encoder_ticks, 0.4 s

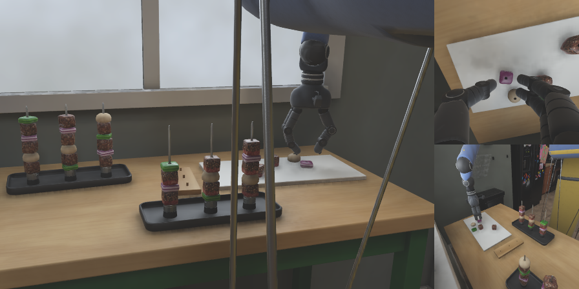R joints 84 40 -122 78 -54 2 63, 821 -389 72, 0 0 -100, 39 92 0, 39, tips 0 -32 177, 15 30 178, -15 30 178. Torso joints 945. Camera -246 346 414, 89 -38 -26, -39 -92 2
3005,2499,659,2933,1437,2075,2770,39,0,-32,177,15,30,178,-15,30,178,945

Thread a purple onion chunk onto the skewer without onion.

2986,2494,668,2917,1442,2072,2792,39,0,-32,177,15,31,178,-15,30,178,945
